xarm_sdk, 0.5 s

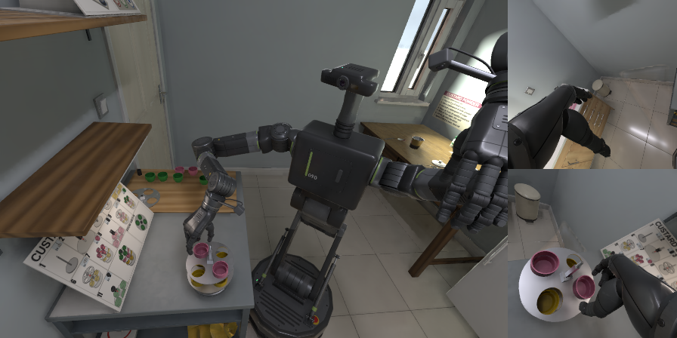R 478 -244 126, 0 0 -100, 99 -16 0, 40, tips 15 9 124, 15 84 125, 6 43 74, -10 40 66, -22 39 59. L 421 245 579, 0 0 -100, -100 0 0, 96, tips 15 12 123, 21 -106 124, 4 -106 125, -13 -107 122, -28 -104 102. Base. Camera 823 132 783, -72 -42 -56, -55 83 9
right.set_servo_cartesian([477.9, -243.5, 126.3, 179.8, -0.1, 80.7])
right.set_gripper_position(352)
right.move_thumb(14.8, 9.0, 124.3)
right.move_index(14.7, 84.1, 125.4)
right.move_middle(6.4, 43.3, 74.2)
right.move_ring(-10.0, 39.9, 65.8)
right.move_little(-21.5, 38.8, 59.3)
left.set_servo_cartesian([421.4, 244.7, 579.2, -179.9, 0.2, -90.1])
left.set_gripper_position(850)
left.move_thumb(15.0, 12.0, 123.1)
left.move_index(21.1, -105.7, 124.2)
left.move_middle(4.0, -106.2, 125.3)
left.move_ring(-12.5, -106.9, 121.5)
left.move_little(-28.1, -104.4, 102.2)
base.move(0.0, 0.0, 0.0)

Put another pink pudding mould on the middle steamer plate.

right.set_servo_cartesian([414.5, -336.1, 133.0, 181.9, 2.8, 69.6])
right.set_gripper_position(353)
right.move_thumb(14.7, 9.4, 124.3)
right.move_index(14.7, 83.5, 125.4)
right.move_middle(6.4, 43.1, 74.1)
right.move_ring(-10.0, 39.9, 65.3)
right.move_little(-21.3, 38.8, 59.4)
left.set_servo_cartesian([420.3, 243.8, 579.6, -179.9, 0.2, -90.1])
base.move(0.2, 0.1, 0.0)
